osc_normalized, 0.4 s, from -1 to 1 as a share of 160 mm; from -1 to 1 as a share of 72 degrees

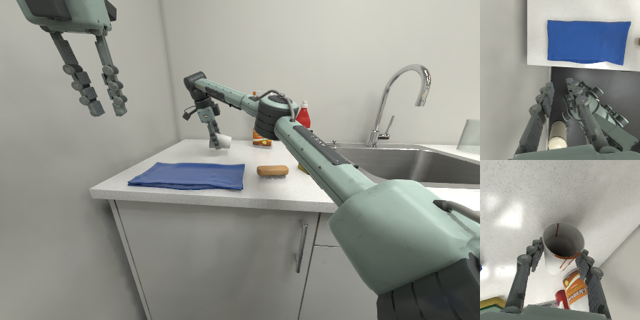R 728 -419 61, 10 -38 -92, 75 -58 33, 57. L 543 -67 217, 21 -12 -97, -49 -87 0, 28. Camera 140 -59 220, 73 -60 -34, -63 -77 0

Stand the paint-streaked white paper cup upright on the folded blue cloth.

[-0.166, 0.195, 0.230, 0.187, -0.202, -0.081, 0.07, 0.000, 0.000, 0.000, 0.000, 0.000, 0.000, 0.52]
